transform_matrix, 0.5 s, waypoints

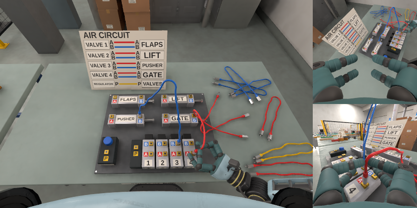R 276 -145 937, 63 77 -4, 77 -63 0, 3, tips 19 -7 109, 19 12 110, -19 28 131, -19 -29 131. L 381 382 1241, 45 -60 -66, -86 -50 -13, 26, tips 19 21 109, 19 -21 109, -19 -21 109, -19 21 109. Base. Head 0 57. Camera 121 1 1479, 54 0 -84, 0 -100 0
right matrix: 0.031 0.773 0.634 0.276 0.030 -0.635 0.772 -0.145 0.999 -0.005 -0.043 0.937; gripper: 0.003; thumb: 0.019 -0.007 0.109; index: 0.019 0.012 0.110; middle: -0.019 0.028 0.131; ring: -0.019 -0.029 0.131
left matrix: 0.253 -0.856 0.451 0.381 -0.627 -0.500 -0.598 0.382 0.737 -0.132 -0.663 1.241; gripper: 0.026; thumb: 0.019 0.021 0.109; index: 0.019 -0.021 0.109; middle: -0.019 -0.021 0.109; ring: -0.019 0.021 0.109
base: 0.000 0.000 0.000
head: 0.000 0.997

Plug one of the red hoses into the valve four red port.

right matrix: 0.032 0.773 0.634 0.281 0.031 -0.635 0.772 -0.139 0.999 -0.005 -0.044 0.934; gripper: 0.000; thumb: 0.019 -0.004 0.107; index: 0.019 0.006 0.106
left index: 0.019 -0.022 0.109; middle: -0.019 -0.022 0.109; ring: -0.019 0.022 0.109
head: -0.002 0.996
